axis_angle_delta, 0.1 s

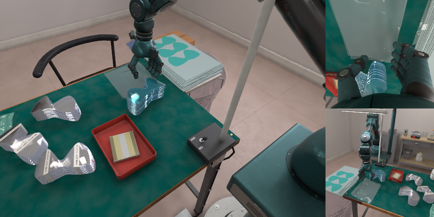R 658 156 63, 0 9 -100, 0 -100 -9, 55, tips 0 -38 145, 35 36 147, 12 36 147, -12 36 147, -35 36 146. Camera 52 489 559, 57 -40 -72, -58 -82 -1

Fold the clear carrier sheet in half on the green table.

position: 0.1 0.5 -1.6; rotation: 1.00 -0.03 0.02 1.4; gripper: 5.5; thumb: 0.0 0.0 0.0; index: 0.0 0.1 0.0; middle: 0.0 0.0 0.0; ring: 0.0 0.0 0.0; little: 0.0 0.0 0.0
